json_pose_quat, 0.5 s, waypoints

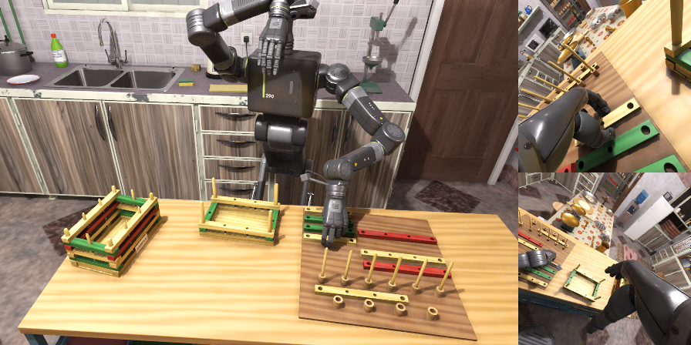R 367 49 502, 0 0 -100, 100 0 0, 96, tips 15 -12 123, 21 106 124, 4 106 125, -13 107 122, -28 104 102. L 577 280 25, 0 0 -100, -99 -12 0, 30, tips 15 -25 124, 24 -69 125, 6 -69 126, -10 -40 66, -21 -39 60. Base. Camera 1446 273 806, -82 -21 -54, -26 97 2
{"right": {"position": [0.367, 0.049, 0.502], "rotation": [0.002, -0.707, -0.708, 0.001], "gripper": 0.096, "thumb": [0.015, -0.012, 0.123], "index": [0.021, 0.106, 0.124], "middle": [0.004, 0.106, 0.125], "ring": [-0.013, 0.107, 0.122], "little": [-0.028, 0.104, 0.102]}, "left": {"position": [0.577, 0.280, 0.025], "rotation": [0.001, 0.750, -0.662, 0.001], "gripper": 0.030, "thumb": [0.015, -0.025, 0.124], "index": [0.024, -0.069, 0.125], "middle": [0.006, -0.069, 0.126], "ring": [-0.010, -0.040, 0.066], "little": [-0.021, -0.039, 0.060]}, "base": [0.000, 0.000, 0.000]}

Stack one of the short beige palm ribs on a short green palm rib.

{"left": {"rotation": [0.000, 0.749, -0.663, 0.002], "gripper": 0.005, "thumb": [0.015, -0.030, 0.124], "index": [0.024, -0.061, 0.126], "middle": [0.007, -0.062, 0.125]}}
